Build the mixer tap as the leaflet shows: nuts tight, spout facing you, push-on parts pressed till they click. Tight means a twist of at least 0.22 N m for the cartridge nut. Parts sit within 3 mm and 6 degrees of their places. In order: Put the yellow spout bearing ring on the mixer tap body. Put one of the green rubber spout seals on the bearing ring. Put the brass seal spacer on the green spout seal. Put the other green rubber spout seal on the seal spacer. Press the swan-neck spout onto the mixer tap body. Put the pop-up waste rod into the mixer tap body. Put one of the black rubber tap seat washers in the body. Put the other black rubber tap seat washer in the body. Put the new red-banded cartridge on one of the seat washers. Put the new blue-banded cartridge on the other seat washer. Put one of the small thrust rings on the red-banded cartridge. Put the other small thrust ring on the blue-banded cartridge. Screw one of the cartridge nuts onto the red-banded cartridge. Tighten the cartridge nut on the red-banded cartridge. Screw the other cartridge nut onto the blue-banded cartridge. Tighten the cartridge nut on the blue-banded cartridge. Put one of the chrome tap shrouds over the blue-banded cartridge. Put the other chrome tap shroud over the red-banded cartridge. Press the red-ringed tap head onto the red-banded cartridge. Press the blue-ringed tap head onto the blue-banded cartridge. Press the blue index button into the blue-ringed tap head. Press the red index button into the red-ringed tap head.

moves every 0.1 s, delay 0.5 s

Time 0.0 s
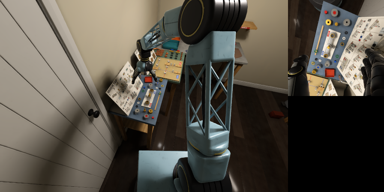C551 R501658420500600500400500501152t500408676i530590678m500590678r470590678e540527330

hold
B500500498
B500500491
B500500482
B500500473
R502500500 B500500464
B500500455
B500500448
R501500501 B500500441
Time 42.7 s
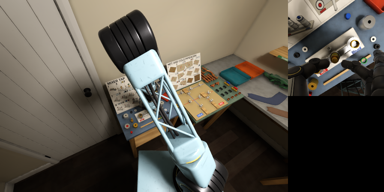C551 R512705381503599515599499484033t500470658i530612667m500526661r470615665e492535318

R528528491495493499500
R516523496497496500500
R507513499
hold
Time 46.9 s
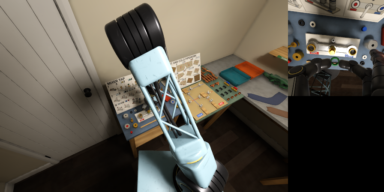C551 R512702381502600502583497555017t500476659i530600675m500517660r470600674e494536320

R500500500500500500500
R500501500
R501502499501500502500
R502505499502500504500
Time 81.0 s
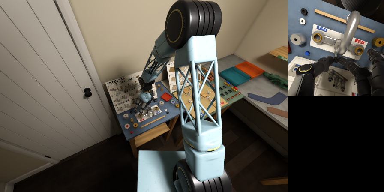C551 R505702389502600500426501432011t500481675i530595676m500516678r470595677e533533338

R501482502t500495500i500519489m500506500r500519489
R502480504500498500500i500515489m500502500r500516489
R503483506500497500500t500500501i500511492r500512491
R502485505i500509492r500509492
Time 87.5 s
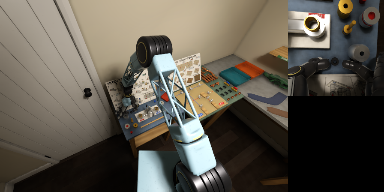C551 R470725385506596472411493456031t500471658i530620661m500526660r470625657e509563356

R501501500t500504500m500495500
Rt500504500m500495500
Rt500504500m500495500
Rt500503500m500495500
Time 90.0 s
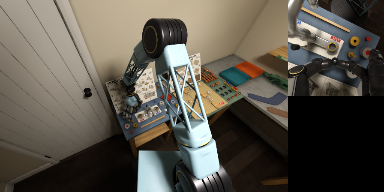C551 R486707374518596480443493418013t500478659i530602674m500515661r470602673e518543343

Rt500506497m500490495
hold
Ri500503498
R500501501501500501500
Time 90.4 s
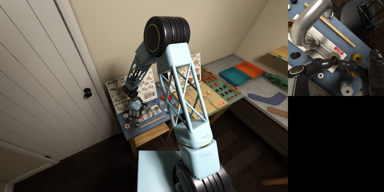C551 R491712371522596482456493410013t500478659i530602674m500515661r470596676e517545345

R501503502501500502500
R502504501
R501505500
R500504500
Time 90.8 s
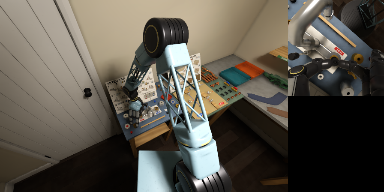C551 R491713371522596482456493410013t500478659i530605672m500515661r470594676e517545345

hold
Ri500503498m500489494r500501500
R500501500m500490495
hold
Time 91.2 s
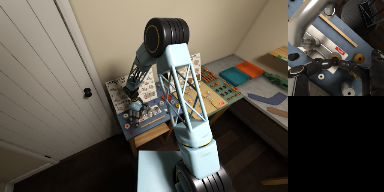C551 R492714371520596482456493410013t500478659i530605672m500515661r470594676e517546346

Rt500507496m500488493
Rt500505497i500502499m500490495
R500500500t500502499i500501500m500497498
Rt500499500m500501500
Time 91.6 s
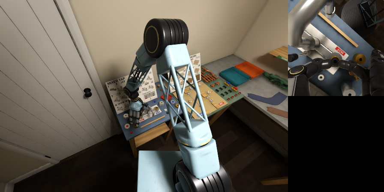C551 R492715372520596483456493410013t500478659i530605672m500515661r470595676e517546346

R500499500i500499501
Rt500498500m500501500
Rt500497500i500504497m500504500r500507497
R501499500t500495500i500510493m500507499r500517491
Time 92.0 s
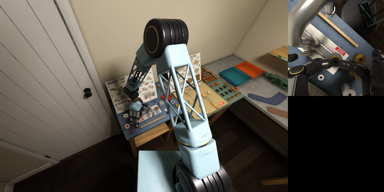C551 R492715372520596483456493410013t500478658i530606671m500515661r470595676e517546346

R501498500t500492500i500511492m500509499r500517490
R500497500t500494500i500511492m500508499r500515490
R500495500t500497500i500510492r500512491
R500495500t500500499i500508493m500502500r500511491
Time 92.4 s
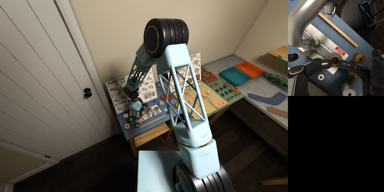C551 R492715372520596483456493410018t500476658i530607671m500518661r470599675e517546346

R500496500t500501500
hold
Ri500504496r500502498
hold
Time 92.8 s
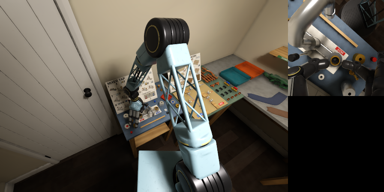C551 R492713372520596483456493410032t500470658i530619662m500526660r470617664e518545345

R501497500
R504485501500500501500
R508470504501499502500
R519460510502497504500
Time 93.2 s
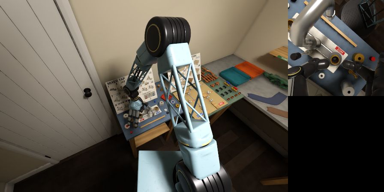C551 R492712372520596483456493410032t500471658i530621660m500527660r470624657e518544345

R530458515502496506500
R539464517502495507500e541472477
R544471515503495508500e538476477
R546484511503496508500e539482483
R549495508503497508500
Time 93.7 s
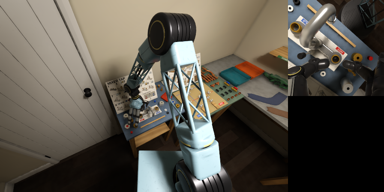C551 R494704373518597484457493410032t500471658i530621660m500527660r470624657e525537340

R551509505503498508500
R551520503504499508500
R550531502504499508500
R548538503504499508500
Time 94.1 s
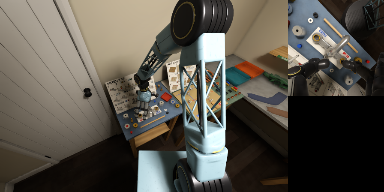C551 R512690380508599490465493406032t500471658i530621660m500527660r470624657e543527331

R545541504505499507500
R541540503505499506500
R533536503504500505500
R521531503503500503500
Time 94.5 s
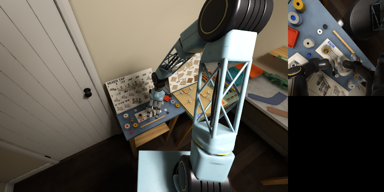C551 R530695382498600494468494405032t500471658i530621660m500527660r470624657e561528333

R510522502
R502510500501500500500
hold
R501499500
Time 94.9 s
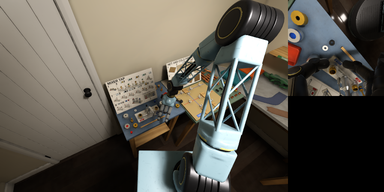C551 R548712383488599500470496405032t500471658i530621660m500527660r470624657e580539342

hold
hold
R501507498
R502513497
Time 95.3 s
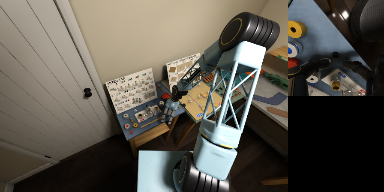C551 R552720384486599501470497405032t500471658i530621660m500527660r470624657e583544345

R502514497
R501510498
hold
hold
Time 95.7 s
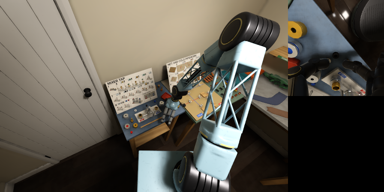C551 R552720384486599502470497405032t500471658i530621660m500527660r470624657e582544345

hold
R500500499
Rt500502500i500503497m500498500
R500501500t500505500m500495500
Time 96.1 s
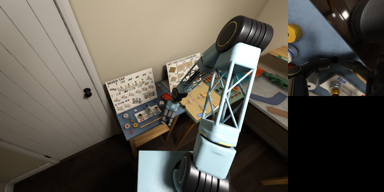C551 R553725383486599502470497405032t500471658i530621660m500527660r470624657e582547348

R501502500m500495500
Rt500504500m500495500
Rt500503500m500495500
Rt500503500m500495500
Rt500503500m500495500
Rt500504500m500495500
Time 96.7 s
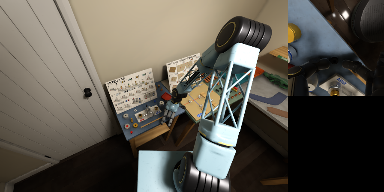C551 R553725383486599502470497405026t500474658i530621661m500524660r470624657e582548349

Rt500504500m500495500
Rt500501499m500498500
Rt500503497i500503497m500494496r500498502
Rt500507495i500499500m500487492r500494505
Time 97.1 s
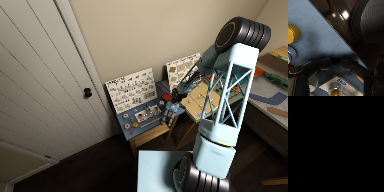C551 R553725383486599502470497405017t500478658i530620661m500518660r470624657e582548349

R500499500t500511494i500496504m500483490r500493506
R500494500t500511494i500494505r500492506
R499488500500499500500t500512493i500494504m500482490r500492506
R492481501500495500500i500494504r500492506e498487489
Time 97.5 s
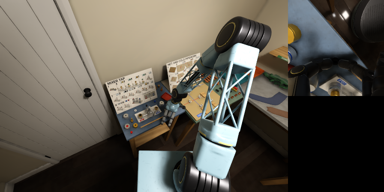C551 R553725383486599502470497405013t500479659i530620661m500515661r470624657e582548349

R483475503500490500500i500495504r500492505e495484487
R471469507500484500500i500494504r500492505e494484486
R463466511500478500500r500492505e500488488
R458474513500475500500i500497501r500492505e501498497
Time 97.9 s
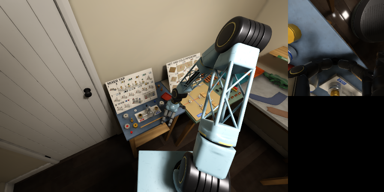C551 R553724383486599501470497405013t500479659i530614666m500515660r470616664e582546347

R458487513500476501500i500499501r500491504e504509508
R466502509499481501500i500498501r500494503e502516515
R479509506500487500500r500495502e499515516
R490512502i500500499e498512512
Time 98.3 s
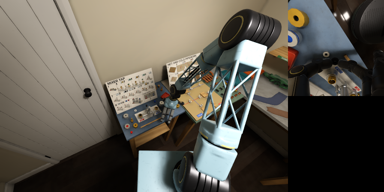C551 R544713385486599500488498401013t500479659i530607671m500515660r470606670e580539342

R496511501i500499500e498509508
R500508500500500501500i500497501e499505505
Ri500494503e499501502
hold
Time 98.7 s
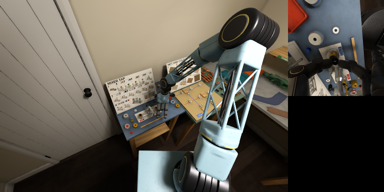C551 R528709389488599495521497402013t500479659i530603673m500515660r470597675e580544346

Ri500495502
hold
R501502501
R502504501501500501500
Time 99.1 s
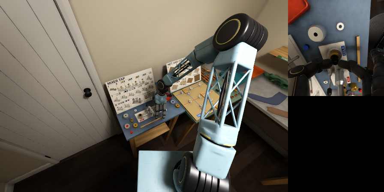C551 R528713389487599495522497403013t500479659i530601674m500515660r470595676e579546348

R501506501
R501506500
R500504500
R500502500
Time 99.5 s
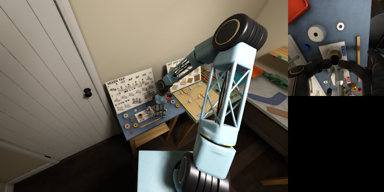C551 R528713390487599495522498402013t500479659i530595676m500515660r470595676e579547349

hold
hold
Rt500506497m500491496
R500500499t500499500m500499500
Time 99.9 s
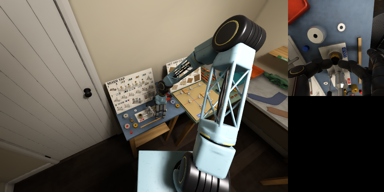C551 R528715390486599495522499402013t500479659i530595676m500515660r470595676e580548350

Rm500501500
R500499500t500499500
Rt500498500m500502500
Rt500497500i500510495m500505500r500510495
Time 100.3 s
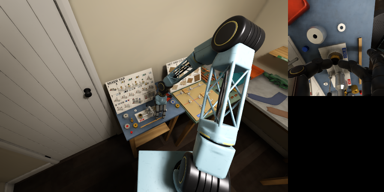C551 R528715390486599496522499402013t500479659i530595676m500515660r470595676e580548350

R500499500t500495500i500519489m500508500r500519489
R500497500t500493500i500520488m500510500r500520488
R500495499t500495499i500518488m500507500r500518488
R500495499t500498499i500511492r500511492
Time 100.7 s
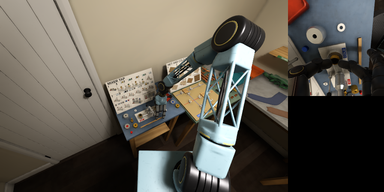C551 R528715390486599496522499402015t500478659i530595676m500516660r470595676e580548350

R501497500i500507494r500507494
hold
Ri500503498r500504496
hold
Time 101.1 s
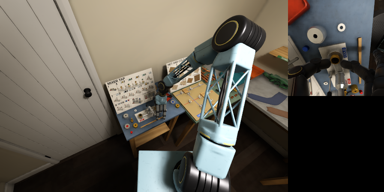C551 R528714390486599496522499402028t500472659i530614665m500524660r470614665e580547349

R500499501t500502501m500498500r500504496
R502494508500502499500t500502500
R505490519500504497500t500503499i500498502m500494498r500503497
R509488535500506495500t500501500i500500499m500499500r500505496
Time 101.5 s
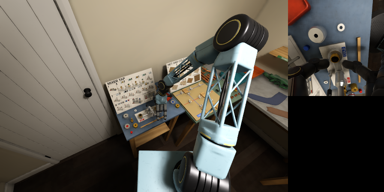C551 R528713390486599496522499402032t500471657i530624658m500526660r470621661e580547348

R512489549499508493500t500503500i500500499m500498500
R515491555499510493500t500503499i500498501m500495498r500503497
R516494556500511492500t500501500i500501499m500499500r500503497
R517495558500510492500m500499500
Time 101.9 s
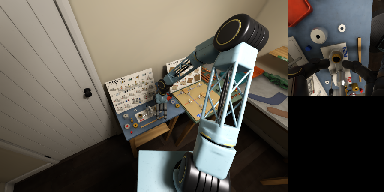C551 R529711393488599496519498402027t500473658i530624657m500524660r470620661e580546348

R517496560499510492500t500503499i500499502m500495499r500502499
R516496561499510492500t500501500i500501500m500501501r500504496
R515497559499511492500
R513498551499509492500
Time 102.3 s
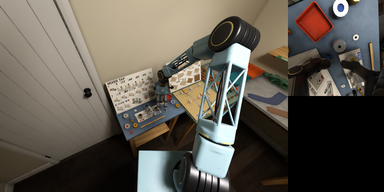C551 R535707415497600495506496400021t500476657i530623658m500520659r470621661e576550353

R513502541499508493500
R509506526500505495500
R504509514
R501507505501501499500
